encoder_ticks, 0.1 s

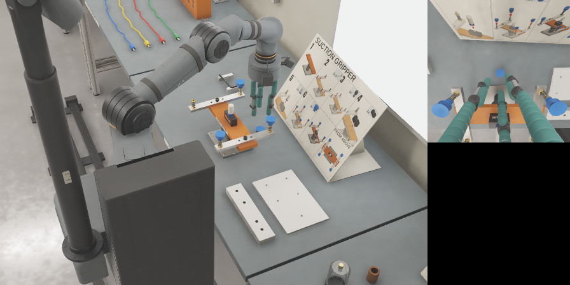R joints 13 58 66 47 -22 80 135, 374 -515 109, 1 0 -100, -75 -66 -1, 40. Torso joints 848. Base. Camera -870 225 1273, 67 -31 -67, -41 -91 0
2201,2708,2797,2579,1794,2958,3578,40,848,0,0,2048

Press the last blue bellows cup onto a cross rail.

2193,2720,2849,2575,1809,2896,3567,40,848,0,0,2048
